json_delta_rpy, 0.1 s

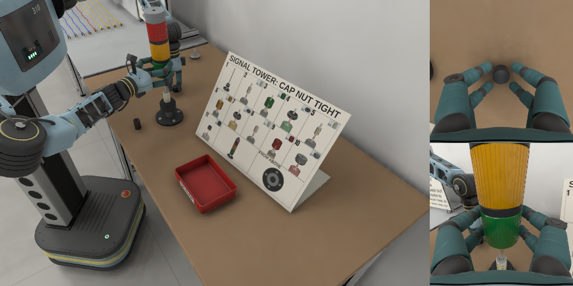R 437 109 212, 48 88 0, 88 -48 0, 49, tips 18 -32 131, 19 33 131, -19 33 131, -19 -32 131. L 418 287 27, 0 0 -100, -20 98 0, 28, tips 19 22 131, 19 -22 131, -19 -22 131, -19 21 131. Base. Camera 724 -711 691, -10 71 -70, 99 14 0

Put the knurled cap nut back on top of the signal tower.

{"right": {"position": {"x": 0.0, "y": 0.0, "z": -10.7}, "grip": 0.30}, "left": {"position": {"x": 0.2, "y": 0.0, "z": -1.5}, "grip": 0.18}}
